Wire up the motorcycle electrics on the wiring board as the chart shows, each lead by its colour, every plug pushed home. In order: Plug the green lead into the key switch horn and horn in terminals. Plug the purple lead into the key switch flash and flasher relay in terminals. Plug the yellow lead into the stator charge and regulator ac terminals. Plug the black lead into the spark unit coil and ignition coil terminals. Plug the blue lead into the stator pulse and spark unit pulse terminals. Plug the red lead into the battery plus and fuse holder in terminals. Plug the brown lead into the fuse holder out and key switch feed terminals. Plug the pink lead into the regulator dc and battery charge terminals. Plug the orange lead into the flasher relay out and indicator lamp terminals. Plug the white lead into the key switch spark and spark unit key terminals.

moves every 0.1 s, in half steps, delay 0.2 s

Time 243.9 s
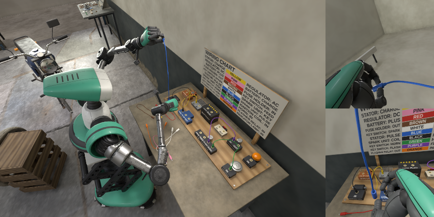C546 R493693455482569571596496529011t518529606i518566608m506544574r490540566l479539560e477698336 L494588465600500503498577564000t518464606i519444607m507455562r490457556l478458551e384639528

hold
hold
hold
hold
R501500498502500501500
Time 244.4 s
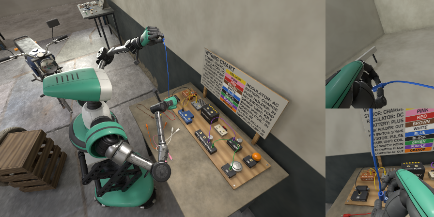C546 R492692459482568571596495529011t518529606i518566608m506544574r490540566l479539560e478699340 L494588465600500503498577564000t518464606i519444607m507455562r490457556l478458551e384639528

R501500498504500501500
R499498498504500501500
hold
hold
R500500500
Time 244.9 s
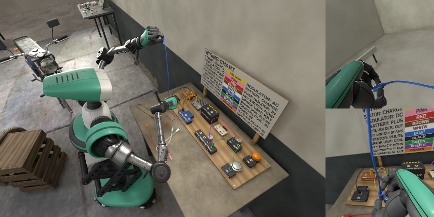C546 R492692458482567572596495528011t518529606i518566608m506544574r490540566l479539560e477699339 L494588465600500503498577564000t518464606i519444607m507455562r490457556l478458551e384639528

hold
R502500499t500505500i500495500
R504498499
R504498499i500495500
R502500501i501495500
Rt500501500i501495500
R500500500t500502500i501495500
